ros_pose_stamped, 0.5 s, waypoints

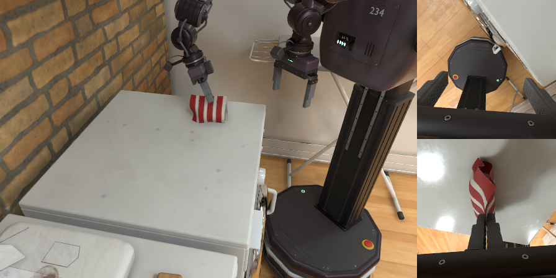R 439 -269 927, -21 36 -91, -58 -80 -18, 2. L 303 -54 1000, 0 0 -100, 0 -100 0, 110. Camera 932 479 1436, -43 -67 -60, -84 55 0
right_pose: {position: {x: 0.4393, y: -0.2693, z: 0.9274}, orientation: {x: -0.935, y: 0.285, z: 0.157, w: 0.143}}
right_gripper: {position: 0.0021}
left_pose: {position: {x: 0.3028, y: -0.0542, z: 1.0004}, orientation: {x: -1.000, y: 0.000, z: 0.001, w: 0.001}}
left_gripper: {position: 0.1100}

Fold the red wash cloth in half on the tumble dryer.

right_pose: {position: {x: 0.4100, y: -0.3095, z: 0.8873}, orientation: {x: -0.924, y: 0.254, z: 0.113, w: 0.261}}
right_gripper: {position: 0.0000}
left_pose: {position: {x: 0.3031, y: -0.0531, z: 1.0002}, orientation: {x: -1.000, y: 0.000, z: 0.001, w: 0.001}}
